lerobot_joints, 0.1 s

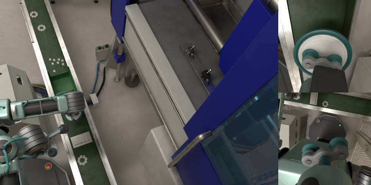R joints 165 18 88 104 77 -68 165, 278 -34 786, 10 14 -99, 42 -90 -8, 40. L joints 90 -10 -26 105 -17 24 84, 426 361 97, 19 15 -97, 96 -22 15, 0. Torso joints 514. Camera 355 -349 1723, 29 38 -88, 91 -39 13
{"right_j1.pos": 164.6, "right_j2.pos": 18.2, "right_j3.pos": 87.9, "right_j4.pos": 104.4, "right_j5.pos": 76.5, "right_j6.pos": -68.1, "right_j7.pos": 165.2, "right_grip.pos": 100, "left_j1.pos": 89.9, "left_j2.pos": -9.5, "left_j3.pos": -26.3, "left_j4.pos": 104.9, "left_j5.pos": -17.2, "left_j6.pos": 23.7, "left_j7.pos": 83.8, "left_grip.pos": 0, "t1.pos": 514.2}

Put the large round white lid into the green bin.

{"right_j1.pos": 164.5, "right_j2.pos": 18.1, "right_j3.pos": 87.9, "right_j4.pos": 104.3, "right_j5.pos": 76.5, "right_j6.pos": -68.0, "right_j7.pos": 165.3, "right_grip.pos": 100, "left_j1.pos": 95.2, "left_j2.pos": -8.2, "left_j3.pos": -27.8, "left_j4.pos": 113.6, "left_j5.pos": -20.8, "left_j6.pos": 33.4, "left_j7.pos": 78.4, "left_grip.pos": 0, "t1.pos": 514.4}
